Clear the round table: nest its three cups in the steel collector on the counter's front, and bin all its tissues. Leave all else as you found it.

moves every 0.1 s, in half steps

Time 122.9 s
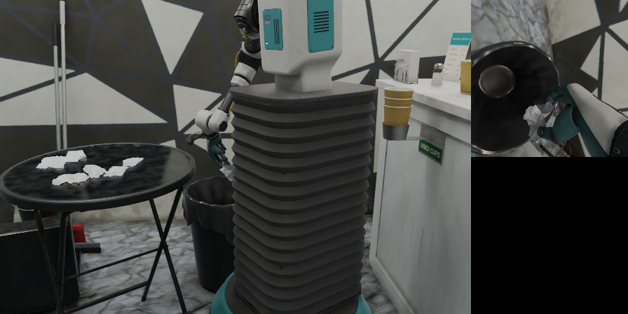C517 R488635683560580492463537586065t516508625i524589625m506587626r490541563l478540555e518522678

R499496497t499489500m500507499r500500502l501499504
hold
Rr500500502
Rl500500501
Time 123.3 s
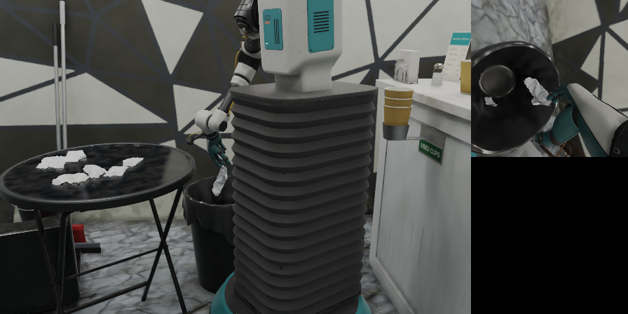C517 R488635683560580491463537585072t515503625i524590625m507590625r490541565l479539559e518522678

Rr500499501
hold
R496496498
hold
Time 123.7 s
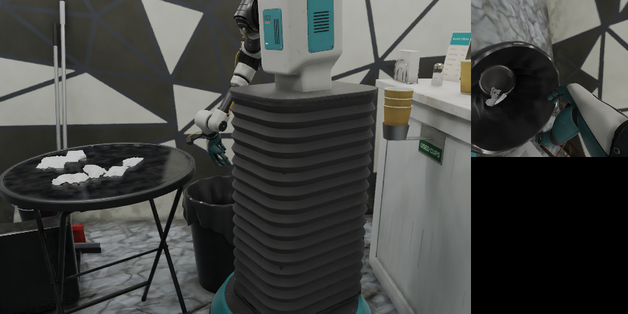C517 R487635683560580491463537585072t515503625i524590625m507590625r490540566l479539560e518522678

hold
hold
hold
hold
